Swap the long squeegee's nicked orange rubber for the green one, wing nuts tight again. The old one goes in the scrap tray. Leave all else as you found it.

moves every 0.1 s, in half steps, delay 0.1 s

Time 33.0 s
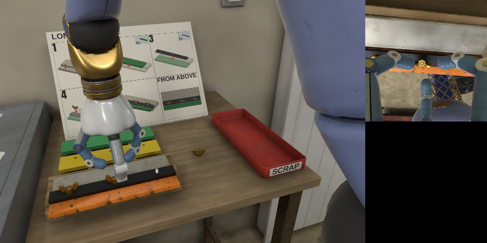C527 R467573349500600501599500484039t500473632i523513633m476514633e503458299

hold
R500500500498500501500
hold
hold
R501506502
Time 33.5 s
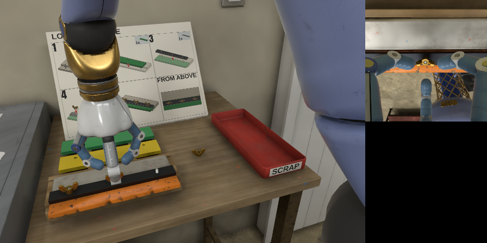C527 R467573348500600500598500479039t500473632i523513633m476514633e503458299

R500514503
R498522501
R500524500t500503501i497499500m503498500
R500520500t500509501i493496500m508495500
R501516502t500512501i489494500m511494500
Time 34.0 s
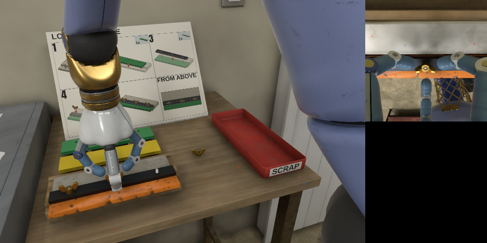C527 R467578349500600500598500479036t500474633i522513633m477513633e501460301

Rt500511500i489494500m511494500
Rt500508499i495497499m505497499
Rt500502499i496497499m505497499
Rt500498499i499499499m502499498
R500500500500492500500t500501498i495497497m506496496
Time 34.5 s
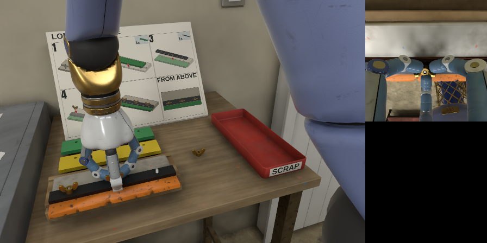C527 R467580349500600500598500479013t500486633i512507632m487508633e500460301

R499500498500454500500t500505496i491495494m510494493
R497500500500410500500t500504498i493497496m508495495
R497498500500386500500t500504497i494497496m508495494
R497498500500382500500i493497495m509494493
R499498498500382500500t500505496i492497494m511494492
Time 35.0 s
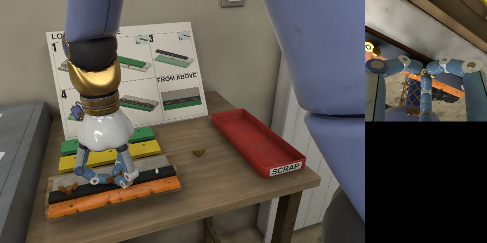C527 R466580349500600500586500552010t500486632i509504631m488507632e503460304

R498498497500384500500t500506495i491496493m512493491
R498498497500382500500t500507495
R500498497498382501500
R500498497498382501500
R500498497500382500500
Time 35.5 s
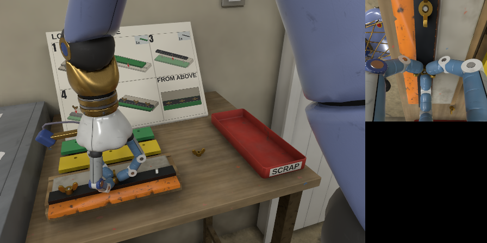C527 R466580349500600500497500600009t500486632i509504630m488507632e507460309

R500498497500382500500
R502498499500382500500
R503498498500382500500
R504498499500382500500
R503498500499384498500e526506525
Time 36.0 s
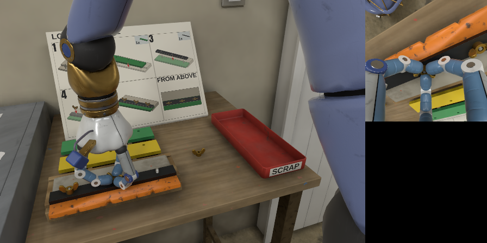C527 R466580348500600501417500555009t500486632i509503630m488507632e511460312

R504498502499384498500
R504498502497384500500
R504498502498382501500
R502498503500382500500
R502498503500382500500
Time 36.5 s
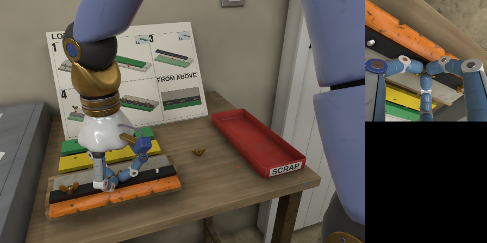C527 R466580348500600500417500445009t500486632i509503630m488507632e519462319

R502498503500382500500
R502498503500384500500
R502498503500384500500
R500498503500388500500t500505496i493498495m510495493
R500498503500422500500t500502499i497499499m503498498
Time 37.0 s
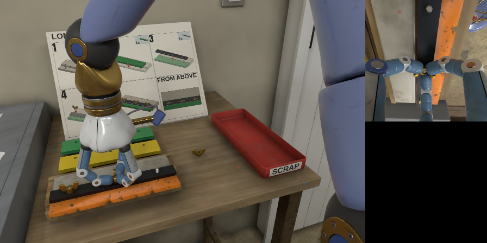C527 R467580348500600500496500400009t500486632i509503630m488507632e525465324

R498498501500458500500t500499500i501500500m499500500
Rt500498500i501501500m499501500
R500500500500504500500t500497500i502501500m498501500
R499500498500548500500t500497500i502501500m498501500
R499500496500590500500t500494500i507504501m495502500
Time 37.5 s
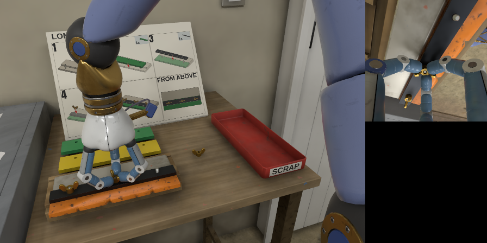C527 R467579349500600500519500402013t500484632i510504630m486508633e527467327

R498500497500612500500t500489500i512508501m490505499
R498500497500616500500i514511502m491505500
R498500497500616500500i512511501m494504500
R499498498500618500500i507507501
R498498501500618500500i500501500e480494483
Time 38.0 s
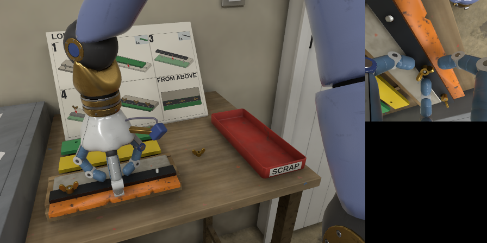C527 R466580348500600500428500431040t500473632i525514632m477513633e520463320

R498500501499616498500
R501500502499614498500i497498500
R500500500500616500500
R500500500500616500500
R500500500500616500500
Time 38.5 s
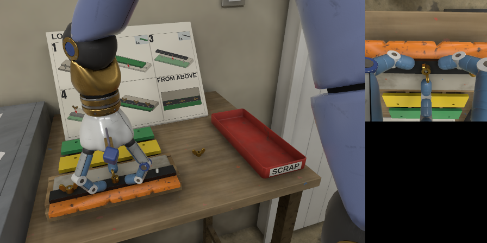C527 R466579349500600500405500530039t500472632i524514632m476514633e515461315

R498500501500616500500
R500500500502616499500
R501498502502614499500
R500498500500614500500
R502498499500616500500
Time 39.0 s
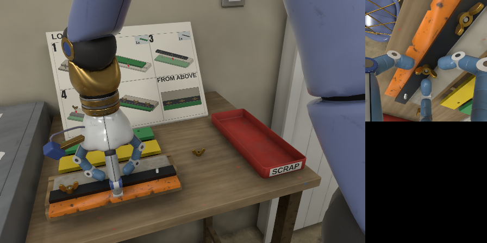C527 R467579349500600500488500599039t500472632i524514632m476514633e508460309

R502500499500618500500
R500500497500618500500
R499500498500616500500
R500500500502616499500
R500500500502614499500
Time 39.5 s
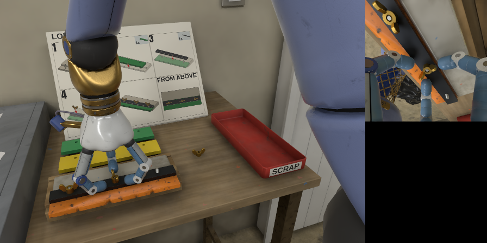C527 R467579348500600499574501567039t500472632i524514632m476514633e504460305

R499500498500614500500
R499500498500616500500
R499500498502616499500e484502485
R499500498502610499500t500502501i498499501m502498500
R500500500500578500500t500508501i493496501m507496500
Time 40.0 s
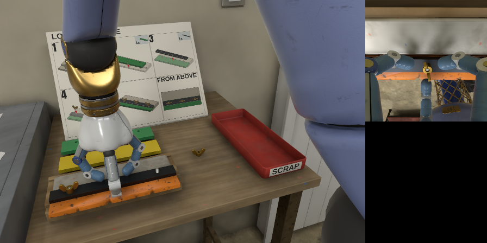C527 R466580348500600500595500469039t500472632i524514632m476514633e499460301

R500498500500540500500t500511500i490494500m510494500
Rt500511500i489493500m511494500
R500500500500504500500t500509500i495497500m505497500
Rt500501500i495497500m505497500
Rt500502500i499500500
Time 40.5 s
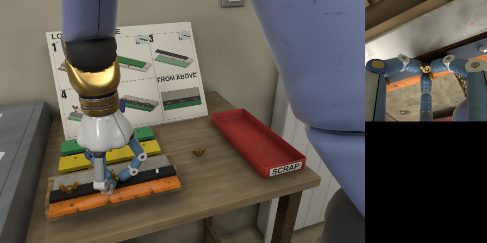C527 R466580348500600500583500444014t500486633i513508633m487507633e498461299

R500500500500492500500t500500499i497498498m503499499
R500500500500452500500t500504497i493496495m505497495
R503500500500410500500t500503497
R503498500500388500500t500502498i495496496m503498497
R500498500500384500500i495495496m504500498
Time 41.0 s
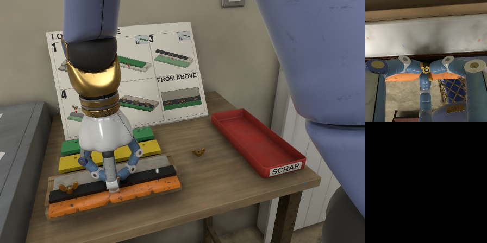C527 R467580348500600500599500484010t500487631i511508632m489504631e499460300

R500498500500384500500t500502499m505500498
R501498502500382500500t500503498i494494495m506499497
R501498502500384500500i493494494m507499496
R501498502498384501500t500504497i492494493
R501498502498384501500i492494494
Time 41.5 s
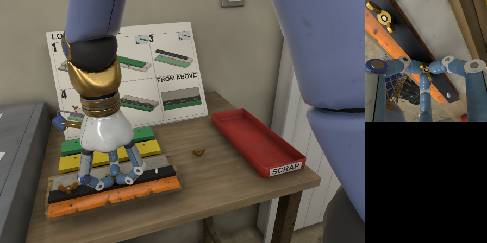C527 R467580348500600500555500584010t500487631i512508632m490504631e505460306

R501498502500384500500
R501498502500382500500
R500498500500384500500
R500500500500384500500t500503498i492493494m507499496
R500500500500384500500
